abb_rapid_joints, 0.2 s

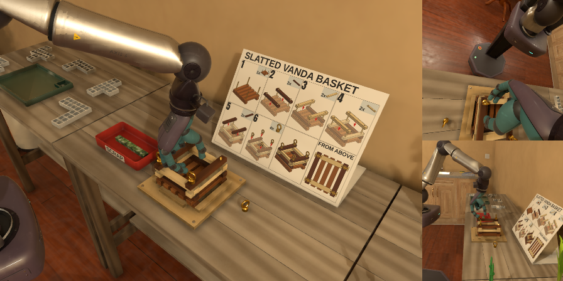R joints -18 28 -44 91 21 80 165, 492 -108 159, 44 -7 -90, -86 24 -44, 35, tips 14 22 124, 24 72 125, 7 72 125, -10 40 65, -21 39 59. Torso joints 579. Base. Camera 189 -617 672, 46 65 -61, 81 -58 -1
MoveAbsJ [-18.5,28.4,-43.8,91.2,20.6,79.9,164.8], vmax, fine, tool0;
g_MoveTo 34.7;
Set_thumb [14.3,22.2,124.0];
Set_index [23.7,71.5,125.5];
Set_middle [6.8,72.3,125.0];
Set_ring [-10.0,40.3,65.0];
Set_little [-21.2,38.9,58.9];
Set_torso [579.1];
Set_base [0.0,0.0,0.0];

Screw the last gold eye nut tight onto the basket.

MoveAbsJ [-14.4,30.7,-39.4,84.7,12.6,84.2,141.3], vmax, fine, tool0;
g_MoveTo 34.5;
Set_thumb [14.5,22.3,124.0];
Set_index [23.8,71.4,125.5];
Set_middle [6.7,72.1,124.9];
Set_ring [-10.0,40.3,65.7];
Set_little [-20.9,39.0,59.0];
Set_base [0.0,0.1,0.0];
